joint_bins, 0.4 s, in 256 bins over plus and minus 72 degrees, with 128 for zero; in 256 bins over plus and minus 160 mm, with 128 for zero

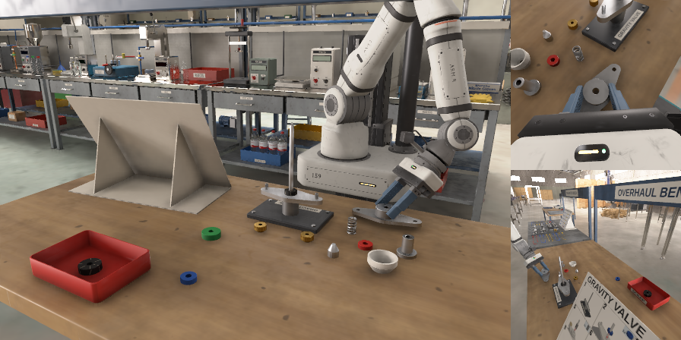R joints -58 31 130 -57 51 156, 371 218 36, 45 -51 -73, -75 -66 0, 47. Torso joints 505. Base. Camera 1275 421 420, -81 -50 -31, -52 85 -1

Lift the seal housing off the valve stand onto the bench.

128 129 128 127 127 129 91 128 128 128 128
